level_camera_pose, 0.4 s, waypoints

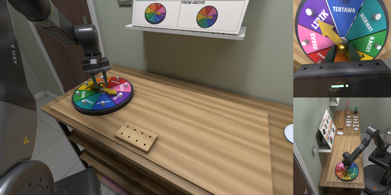R -236 369 603, 0 100 0, -92 0 -39, 37. Base. Camera 444, -3 61 79, 100 5 0
R441592401500600500408500461037 B500500500

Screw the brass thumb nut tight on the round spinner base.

R441592401500600500444500417037
